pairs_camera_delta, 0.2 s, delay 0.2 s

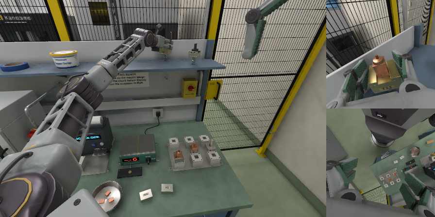R 179 -59 177, 0 85 52, -79 -32 52, 112. L 13 -395 865, 46 -24 85, 88 24 -41, 69. Camera 753, 0 -85 -52

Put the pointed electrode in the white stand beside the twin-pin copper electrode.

R: position x=+0 y=+0 z=-1 | L: position x=+9 y=+1 z=-71 rotation rx=+0.6 ry=-0.5 rz=-0.8 grip=-10
